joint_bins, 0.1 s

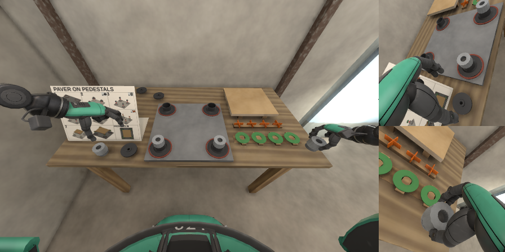R joints 23 93 -49 83 106 -25 -14, 435 -589 102, 0 -1 -100, 100 -7 0, 50, tips 15 15 124, 24 79 125, 6 80 125, -11 43 56, -22 42 51. L joints 94 94 -95 123 100 -50 -21, 401 298 232, 0 0 -100, -71 70 0, 84, tips 15 2 124, 23 -96 126, 6 -96 125, -10 -40 66, -21 -39 59. Torso joints 310. Base. Head 0 45. Camera 108 0 585, 66 0 -75, 0 -100 0

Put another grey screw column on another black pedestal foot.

129 128 130 135 126 125 125 92 128 128 128 128 128 128 128 128 128 128 128 128 128 128 128 128 128 128 128 128 128 128 223 128 128 128 128 128 128 128 128 128 128 128 128 128 128 128 128 128 128 128 128 128
